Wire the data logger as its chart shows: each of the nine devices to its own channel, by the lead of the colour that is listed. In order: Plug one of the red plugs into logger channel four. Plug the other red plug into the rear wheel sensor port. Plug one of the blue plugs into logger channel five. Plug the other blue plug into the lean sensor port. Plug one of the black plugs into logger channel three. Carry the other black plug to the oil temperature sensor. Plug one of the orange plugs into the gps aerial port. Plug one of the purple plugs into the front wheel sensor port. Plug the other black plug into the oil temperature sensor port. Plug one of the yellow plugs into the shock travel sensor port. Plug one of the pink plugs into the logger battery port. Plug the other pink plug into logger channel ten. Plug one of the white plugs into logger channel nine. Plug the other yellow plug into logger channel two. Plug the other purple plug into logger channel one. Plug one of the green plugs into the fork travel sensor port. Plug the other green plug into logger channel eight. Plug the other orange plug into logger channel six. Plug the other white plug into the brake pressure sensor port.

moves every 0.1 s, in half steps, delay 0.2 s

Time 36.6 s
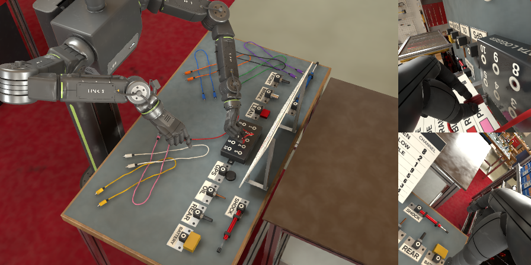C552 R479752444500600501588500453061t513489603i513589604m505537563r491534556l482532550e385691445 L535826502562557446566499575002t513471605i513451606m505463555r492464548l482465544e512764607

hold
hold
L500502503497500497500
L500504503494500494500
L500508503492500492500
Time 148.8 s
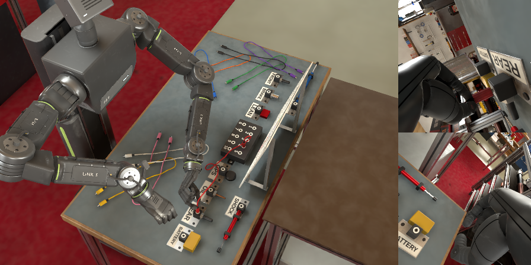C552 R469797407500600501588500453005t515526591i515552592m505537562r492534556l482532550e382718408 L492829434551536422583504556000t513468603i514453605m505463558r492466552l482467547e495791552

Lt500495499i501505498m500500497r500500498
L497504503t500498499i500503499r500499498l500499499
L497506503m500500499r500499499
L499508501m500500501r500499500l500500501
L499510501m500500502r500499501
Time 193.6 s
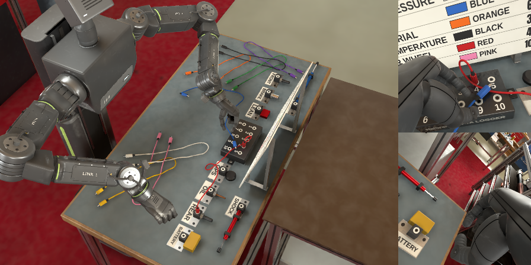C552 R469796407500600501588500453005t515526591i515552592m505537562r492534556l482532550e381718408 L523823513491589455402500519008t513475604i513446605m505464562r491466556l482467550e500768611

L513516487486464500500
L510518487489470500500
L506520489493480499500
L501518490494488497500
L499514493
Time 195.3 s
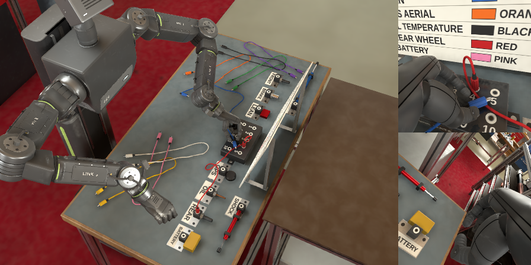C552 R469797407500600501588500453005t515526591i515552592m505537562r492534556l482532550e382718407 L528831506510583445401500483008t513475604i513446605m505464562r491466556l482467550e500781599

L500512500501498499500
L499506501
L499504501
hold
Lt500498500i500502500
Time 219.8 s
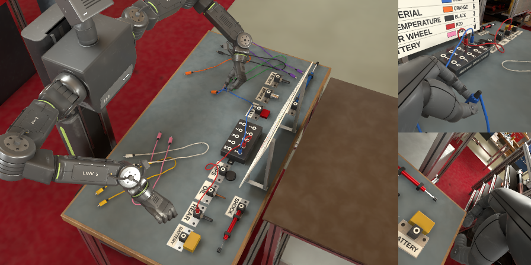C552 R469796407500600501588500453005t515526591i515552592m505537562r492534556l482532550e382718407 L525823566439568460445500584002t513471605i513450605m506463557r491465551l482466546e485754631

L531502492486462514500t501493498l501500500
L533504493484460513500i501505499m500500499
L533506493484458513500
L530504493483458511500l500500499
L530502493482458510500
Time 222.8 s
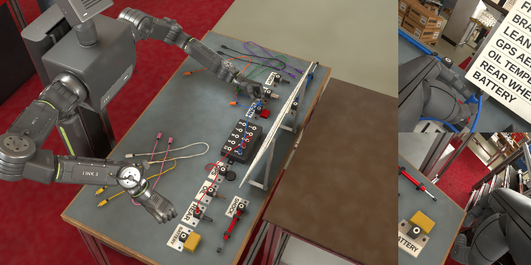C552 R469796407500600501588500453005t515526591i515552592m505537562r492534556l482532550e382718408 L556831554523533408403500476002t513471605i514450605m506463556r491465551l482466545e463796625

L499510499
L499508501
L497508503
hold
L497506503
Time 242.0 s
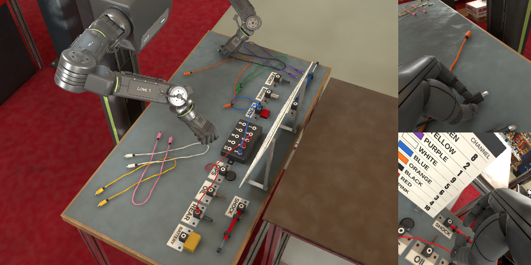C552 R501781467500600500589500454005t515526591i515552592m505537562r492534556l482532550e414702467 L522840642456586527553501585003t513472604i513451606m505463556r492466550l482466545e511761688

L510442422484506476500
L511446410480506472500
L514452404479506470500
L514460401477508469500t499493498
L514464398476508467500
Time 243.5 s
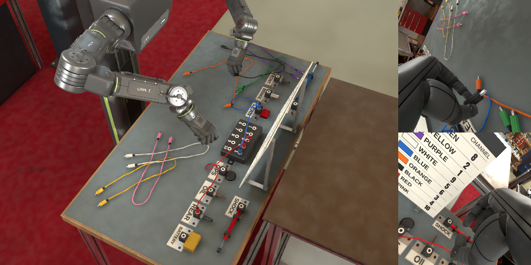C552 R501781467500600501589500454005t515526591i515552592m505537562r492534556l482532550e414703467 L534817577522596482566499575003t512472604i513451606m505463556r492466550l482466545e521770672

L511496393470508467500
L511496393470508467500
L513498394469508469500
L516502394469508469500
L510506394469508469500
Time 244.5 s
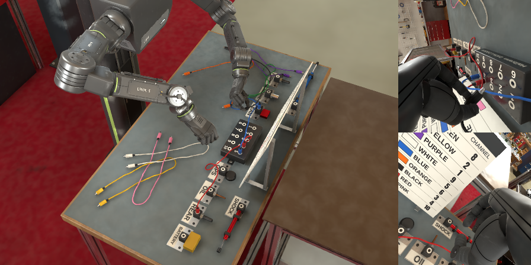C552 R501781467500600501589500454005t515526591i515552592m505537562r492534556l482532550e414703467 L540816530553562442574499567003t514472604i513451606m505463556r492466550l482466545e520785644

L500548415473508476500e499498422
L500552438479504482500
L499550465489502489500
L497542486494500494500
L496526499
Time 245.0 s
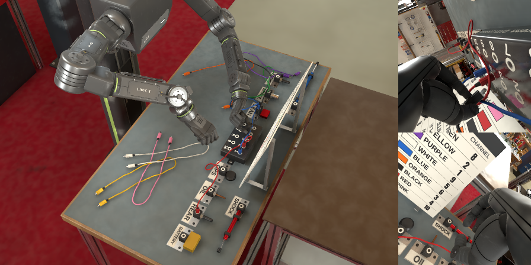C552 R501781466500600501589500454005t515526591i515552592m505537562r492534556l482532550e414703467 L540823510558539428578499563003t514472604i513451606m505463556r492466550l482466545e519787627

L497514503
hold
hold
hold
hold
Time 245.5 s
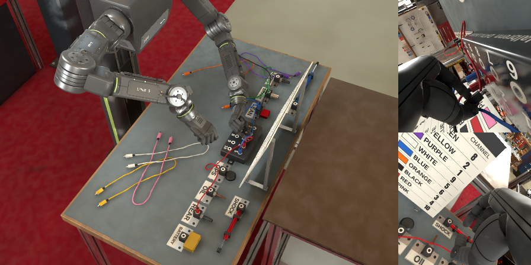C552 R501781467500600501589500454005t515526591i515552592m505537562r492534556l482532550e414703467 L539827509558537428578499563003t513472604i513451606m505463556r492466550l482466545e515790624

hold
hold
L501502504
hold
hold
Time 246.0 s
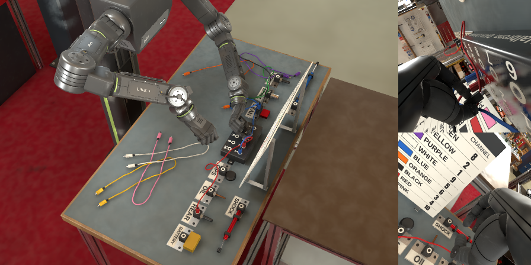C552 R501781466500600501589500454005t515526591i515552592m505537562r492534556l482532550e414703467 L539828509559537428578499563003t513472604i513451606m505463556r492466550l482466545e515790624

hold
hold
hold
hold
hold
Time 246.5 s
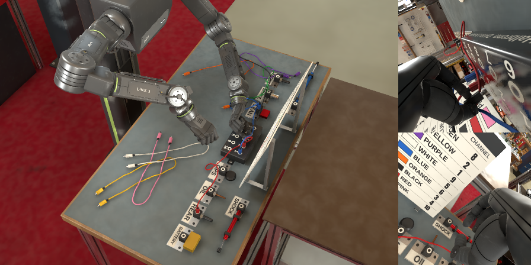C552 R501781466500600501589500454005t515526591i515552592m505537562r492534556l482532550e414703467 L539828509559537428578499563003t513472604i513451606m505463556r492466550l482466545e515790624

hold
hold
hold
hold
hold
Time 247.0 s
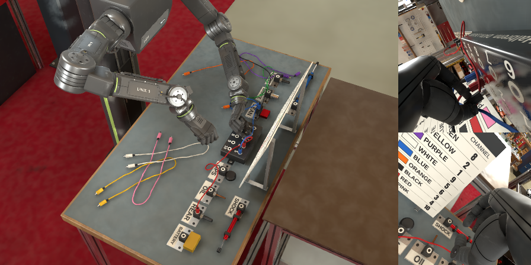C552 R501781466500600501589500454005t515526591i515552592m505537562r492534556l482532550e414703467 L539828509559537428578499563003t513472604i513451606m505463556r492466550l482466545e515790624

hold
hold
hold
hold
hold
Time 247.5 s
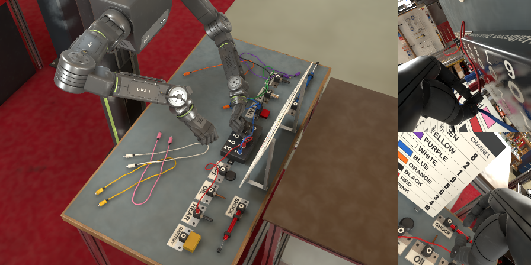C552 R501781466500600501589500454005t515526591i515552592m505537562r492534556l482532550e414703467 L539828509559537428578499563003t513472604i513451606m505463556r492466550l482466545e515790624

hold
hold
hold
hold
hold
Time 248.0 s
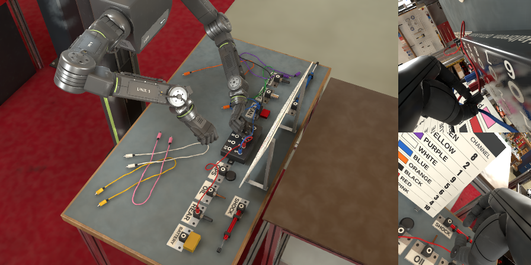C552 R501781466500600501589500454005t515526591i515552592m505537562r492534556l482532550e414703467 L539828509559537428578499563003t513472604i513451606m505463556r492466550l482466545e515790624

L504504501
L507506501
L507508501
L504508501
L503508503
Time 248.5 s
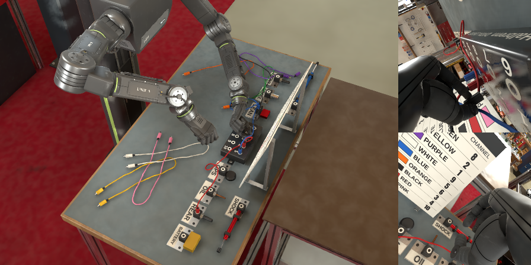C552 R501781466500600501589500454005t515526591i515552592m505537562r492534556l482532550e414703467 L540828509558537428578499563003t513472604i513451606m505463556r492466550l482466545e514791624

L501508501
L499506501
hold
L496504504
L496504504
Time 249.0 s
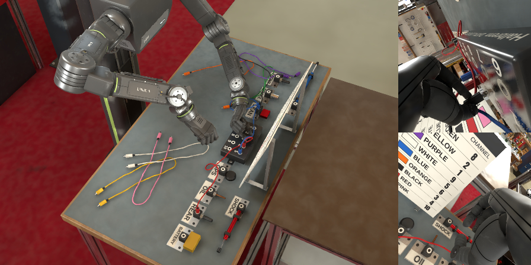C552 R501781466500600501589500454005t515526591i515552592m505537562r492534556l482532550e414703467 L540829509558537428578499563003t512472604i513451606m505463556r492466550l482466545e513791623

L494504503
hold
L497504503
hold
L500504503
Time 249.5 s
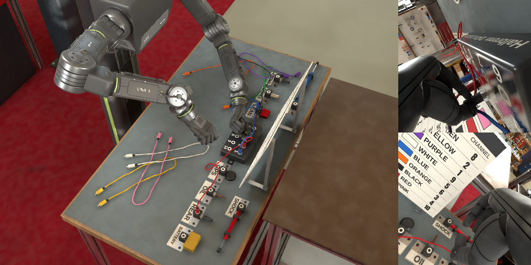C552 R501781467500600501589500454005t515526591i515552592m505537562r492534556l482532550e414703467 L540830509559537428578499563003t511472604i513451606m505463556r492466550l482466545e513792623

L499504501
hold
hold
L500504503t502491498i501509497
L501506504t503485495i503515494r500499499
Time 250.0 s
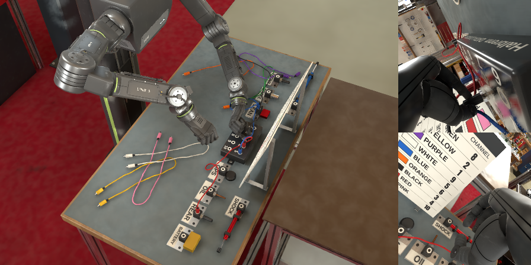C552 R501781467500600501589500454005t515526591i515552592m505537562r492534556l482532550e414703467 L539830509559537428578499563003t511472604i513451606m505463556r492466550l482466545e513792623

L501510504t504480493i504520491m500500499l500499499
L500512503m500500498r500499498
L500514503l500499498
L503516503i504520491m500499498r500499498
L504518504
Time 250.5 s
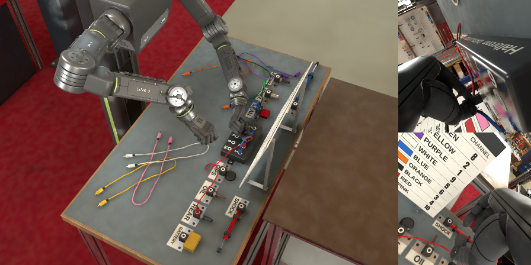C552 R500781467500600501589500454005t515526591i515552592m505537562r492534556l482532550e414702467 L539831510558537428578499563001t510471604i513452606m505463554r492464548l482465544e511793623

L504518504
hold
L504514504
hold
hold
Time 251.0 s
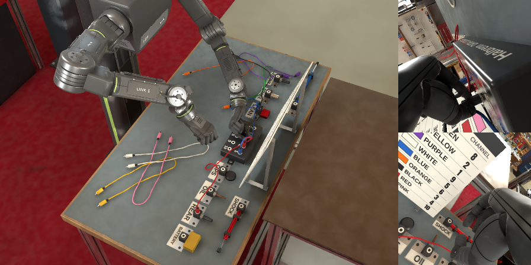C552 R500781466500600501589500454005t515526591i515552592m505537562r492534556l482532550e414702467 L539832510558537428578499562002t510471604i513452606m505462553r492464547l482465543e510794622

L503510503501500499500
hold
hold
L503504503t505481493
L503502503t504487495i502514494m500500501r500501501l500500501
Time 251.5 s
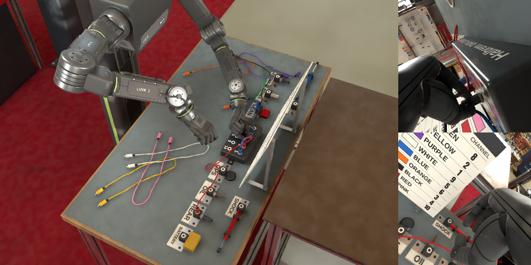C552 R500781467500600501589500454005t515526591i515552592m505537562r492534556l482532550e414702467 L539832510559536428578499562002t510471604i513451606m505462553r492464547l482465543e509794622

L503502503t504497499i501503498m500502504r500502505l501502504
L501502504t503505500i500495499m500502507l500501504
L497502508t502506501i499494500m500501504r500501506l500502505
L490500513t502506501i499494500m500500502e514492517
L482496521t501505500i499497500m500500502r500501502
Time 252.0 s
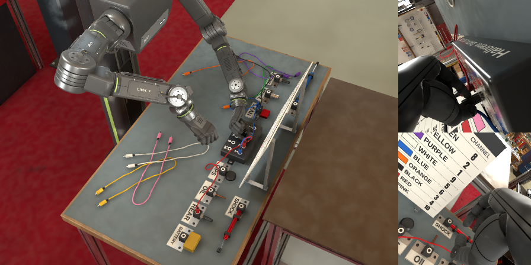C552 R501781466500600501589500454005t515526591i515552592m505537562r492534556l482532550e414703467 L540832510559537428578498563006t512474604i513447605m505464559r492466552l482467547e510793623

L477492525t501503500i500499500m500500502r500500502l500500501
L477488525t500500499m500500502
L480484520t500499500m500500502
L487488513i500501500
hold
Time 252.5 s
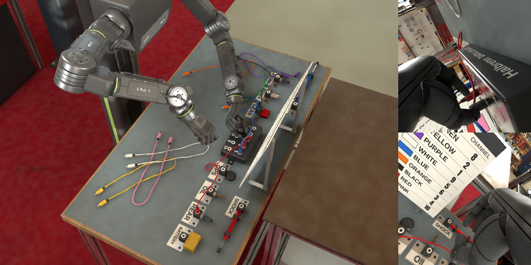C552 R501781467500600501589500454005t515526591i515552592m505537562r492534556l482532550e414703467 L535830514559537428578498563011t513477604i513444605m505464561r492466556l482467550e515791630

hold
hold
hold
L496496513t500501500i500499500
L489488523499498501500
L484476535500498503500
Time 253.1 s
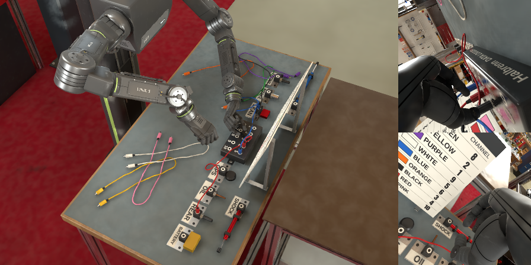C552 R501781466500600501589500454005t515526591i515552592m505537562r492534556l482532550e414703467 L535829515559537428578498562010t513477604i513445605m505464562r492466556l482467550e517789631

L484468549504498504500
L487462569510496507500
L487462586513494510500
L490464603517490514500
L493472612520490517500
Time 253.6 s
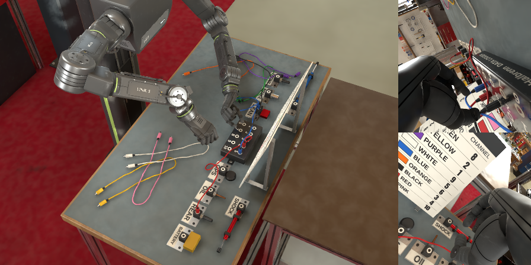C552 R501781466500600501589500454005t515526591i515552592m505537562r492534556l482532550e414703467 L532824523558540429577499563012t513478604i513444605m505464562r492466556l482467550e511793640

L497478616521490521500
L501484617523490523500
L500486619524488524500
L498486620524488524500
L500492622523488525500
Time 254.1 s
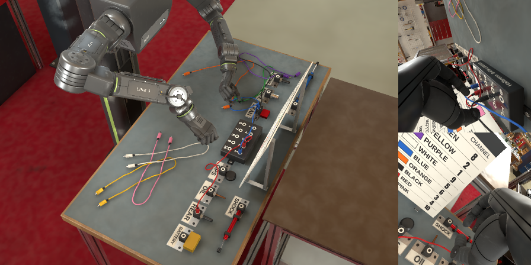C552 R501781467500600501589500454005t515526591i515552592m505537562r492534556l482532550e414703467 L531818550556560443572499569012t513478604i513444605m505464562r492466556l482467550e507788664

L505496622524488527500e504426586
L508502622524488527500
L510504620524490530500
L511506619524490530500
L513508617524488530500
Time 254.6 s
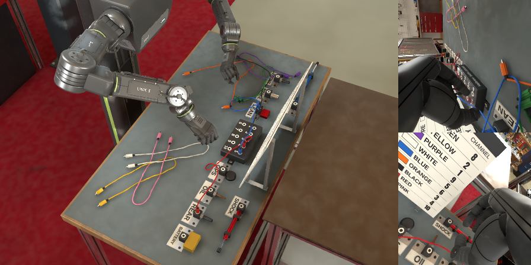C552 R501781467500600501589500454005t515526591i515552592m505537562r492534556l482532550e414702467 L531817574549577458566499575012t513478604i513444605m505464562r492466556l482467550e507776680

L513512615521488530500
L514516616521488530500
L514518616520488531500
L518518617521486533500
L517522616520486531500
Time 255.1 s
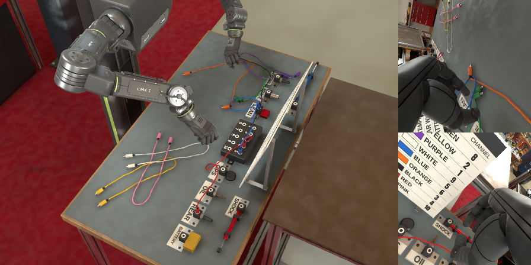C552 R501781467500600501589500454005t515526591i515552592m505537562r492534556l482532550e414702467 L534819600533591476560500580012t513478604i513444605m505464562r492466556l482467550e508755693

L517526616520488531500
L515530609518488530500
L514534599517490528500
L511540582514492523500
L508544562511494517500
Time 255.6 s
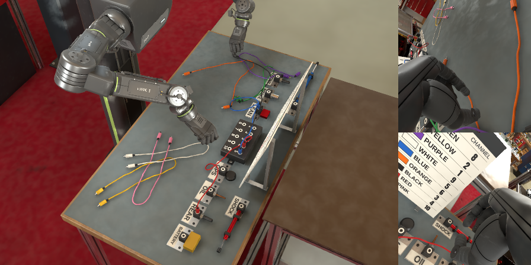C552 R501781467500600501589500454005t515526591i515552592m505537562r492534556l482532550e414702467 L537825627510599493551500586012t513478604i513444605m505464562r492466556l482467550e508742697

L506542540507496510500
L501534521
L500520508503498503500
L499510501
hold
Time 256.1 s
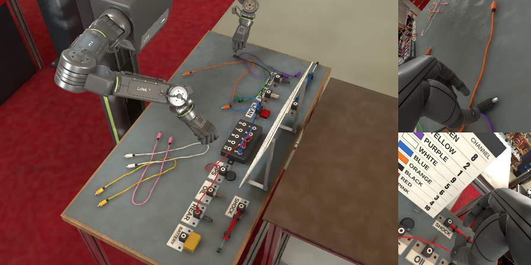C552 R501781467500600501589500454005t515526591i515552592m505537562r492534556l482532550e414702467 L539833638500600499548500588012t513478604i513444605m505464562r492466556l482467550e507747696

hold
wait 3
L497500500
hold
hold
L497502500
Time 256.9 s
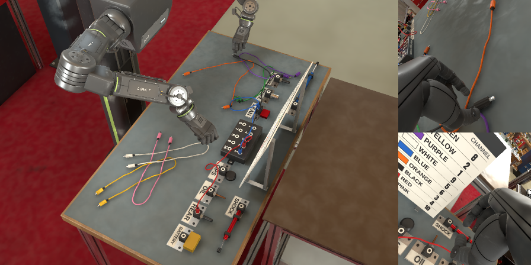C552 R501781467500600501589500454005t515526591i515552592m505537562r492534556l482532550e414702467 L539834638500600500547500588012t513478604i513444605m505464562r492466556l482467550e507747696

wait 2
L499508499499502499500t500498500i500501500
L499514499499506499500t500494499i500506499m500500499r500500498l501500499
L496522499500514500500t500499500i500501500m500499500r500500499l501500501
L494528500500522500500t500495499i500505499m500500499l501500500
L494530500500524500500t500501501i500499501m500500501r500500501l500500501
L493530501500520500500t500498499i500503499m500501500
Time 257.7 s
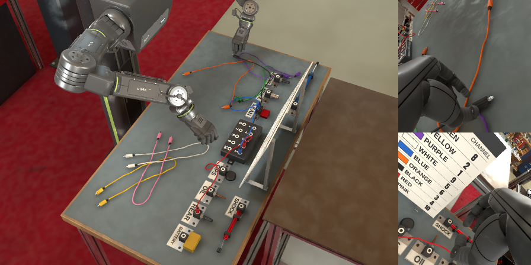C552 R501781467500600501589500454005t515526591i515552592m505537562r492534556l482532550e414702467 L538836638500600500552500585007t513475604i513447605m505463562r492466555l482467550e507751695

L494526500501514499500t500502501i500498501m500500501
L496522501
L497516500
L497512497i500499500
L499508499
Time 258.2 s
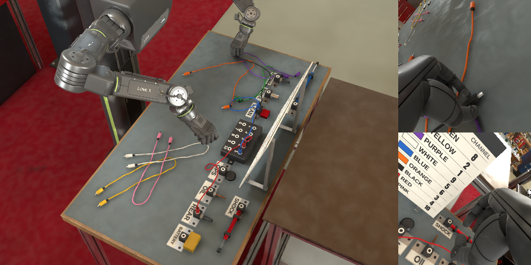C552 R501781467500600501589500454005t515526591i515552592m505537562r492534556l482532550e414702467 L537842638500600500562500579008t513475605i513446606m505464562r492466555l482467550e507757693

hold
hold
Lt500496500i500503500
Lt500494500i500505500
Lt500493500
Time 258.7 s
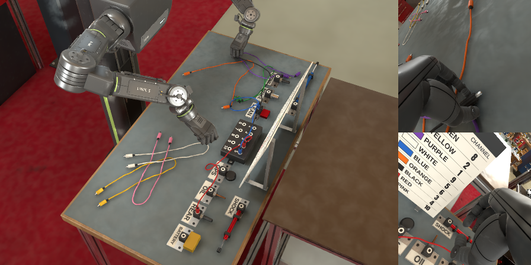C552 R501781467500600501589500454005t515526591i515552592m505537562r492534556l482532550e414702467 L537842638500600500562500579008t513475605i513447605m505463563r492466555l482467550e507758692

L499506501t500493500i501506500
L499506501t500497499i501503499
Lt500493497i501508497m500500499r500500499l500500499
Lt500491496i501509496m500500497r500500497l500500498
Lt500490497i501510497
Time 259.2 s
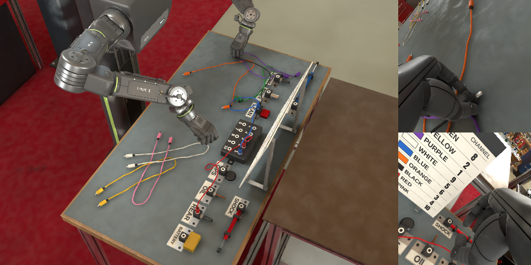C552 R501781467500600501589500454005t515526591i515552592m505537562r492534556l482532550e414702467 L537842638500600500562500579002t513471605i513449606m505463562r492466555l482467550e507758692

L499504501t500491498i501508498m500500497l501500498
L500494500i501507498m500500497r500500498l501500498
L501480499t501492498r500500498
L506454494m500500497r500500498l500500498
L506432489499498499500i501507498r500499498l500499499
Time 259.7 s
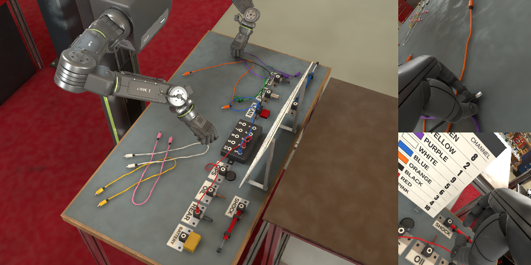C552 R501781467500600501589500454005t515526591i515552592m505537562r492534556l482532550e414702467 L537842638500600500562500579002t512471605i513450606m506463558r492466552l483467547e507757693

L507410482497498497500l500499499
L506396475496496496500t501493498
L504388465496496496500
L501388459494496494500
L499388453493494493500
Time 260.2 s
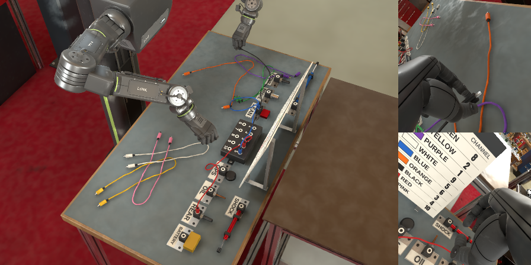C552 R501781467500600501589500454005t515526591i515552592m505537562r492534556l482532550e414702467 L539822633503600499560499580002t513471605i513450606m506463556r492465550l482466545e508743696

L494390452492494492500
L493390448492492492500
L493390442492492492500
L494392438490492490500
L496396436490492487500i501506498
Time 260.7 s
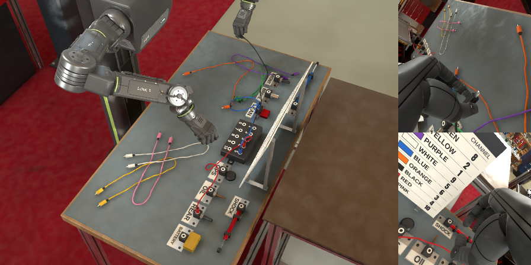C552 R501781467500600501589500454005t515526591i515552592m505537562r492534556l482532550e414702467 L539799623509599495557499582002t513471605i513450606m506463556r492465550l482466545e509729697

L496402436490492487500
L492406435490490487500
L490410431490490487500m500500501
L489410426490490487500e540628463
L487412422490490487500e559620441
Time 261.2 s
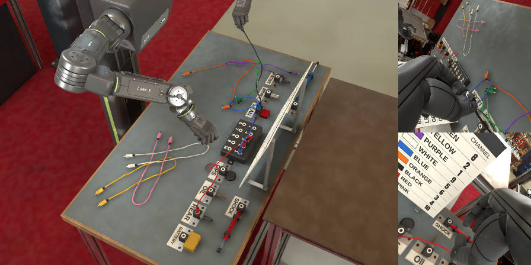C552 R501781467500600501589500454005t515526591i515552592m505537562r492534556l482532550e414702467 L538775607520597489551499586000t513468604i514453605m506463556r492465550l482466545e510730697

L483412418493492487500e574574427
L478414412493492487500e584530417
L470418408493492487500e586496411
L468424405493492487500e585474404
L465430402493494487500e579456401
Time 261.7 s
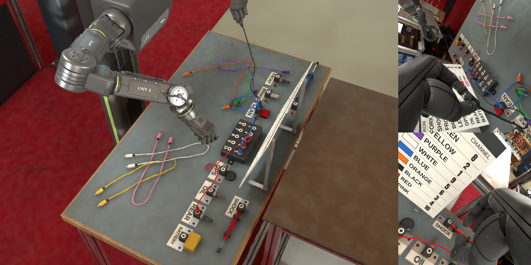C552 R501781467500600500589500454005t515526591i515552592m505537562r492534556l482532550e414702467 L536757591528595486545500589000t513468604i514453605m506463557r492465550l482466545e521745686

L459438400493494490500e571440398
L455446398494494492500e561426397
L452456398496496493500e548416398
Re500500500 L453462402e536410405
L458472415496500496500e523418418
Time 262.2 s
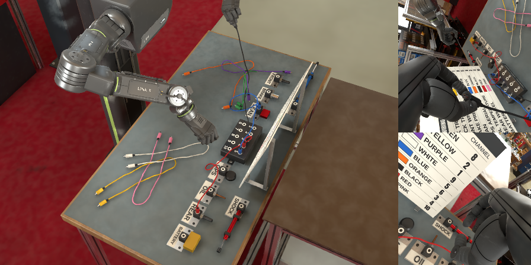C552 R501781467500600501589500454005t515526591i515552592m505537562r492534556l482532550e414701467 L527742567537592485540499592000t513468604i514452605m506463557r492465550l482466545e540733659

L466482429e511434432
L476486448
L482492465497500500500e501464465
L490498482
hold
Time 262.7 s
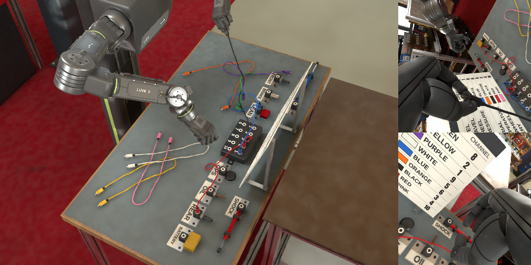C552 R501781466500600501589500454005t515526591i515552592m505537562r492534556l482532550e413703467 L520737552539591484539499592000t513468604i514452605m506463557r492465550l482466545e543720646

hold
hold
hold
hold
hold
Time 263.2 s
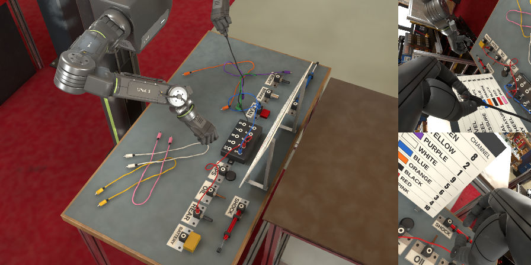C552 R501781467500600501589500454005t515526591i515552592m505537562r492534556l482532550e413703467 L520737550539591484539500592000t513468604i513452605m506463557r492465550l482466545e543718644

hold
L499502504
hold
hold
hold
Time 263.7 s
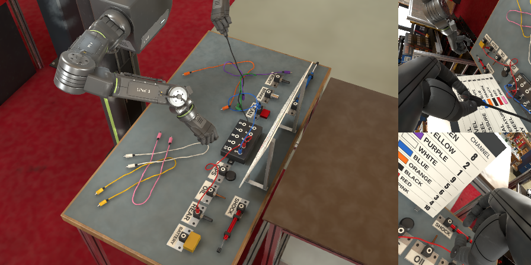C552 R501781467500600501589500454005t515526591i515552592m505537562r492534556l482532550e413703467 L520737550539591483539500592000t513468604i513452605m506463557r492465550l482466545e543718644

hold
hold
hold
hold
hold
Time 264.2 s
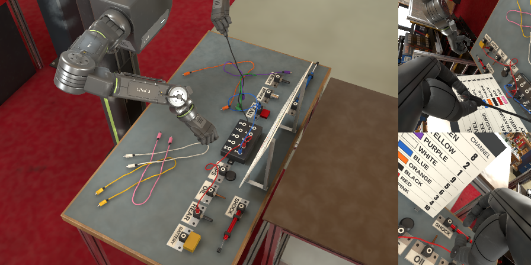C552 R501781467500600501589500454005t515526591i515552592m505537562r492534556l482532550e413703467 L520737550539591483539500592000t513468604i513452605m506463557r492465550l482466545e543718644

hold
hold
hold
hold
hold
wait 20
